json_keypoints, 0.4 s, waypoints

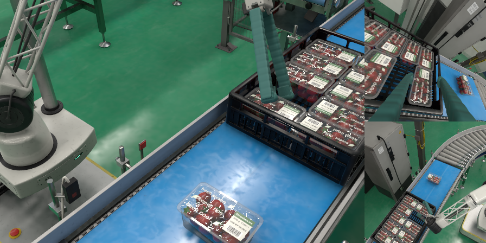R 775 484 113, 57 -41 -71, -2 -87 49, 114. Camera 1136 -400 856, -47 56 -68, 78 63 -1
{"arm": {"points": [706.1, 533.7, 198.1, 776.2, 542.6, 80.1, 773.6, 425.6, 146.3]}}

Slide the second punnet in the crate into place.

{"arm": {"points": [705.3, 523.1, 198.9, 776.0, 528.7, 81.1, 773.3, 413.9, 150.4]}}
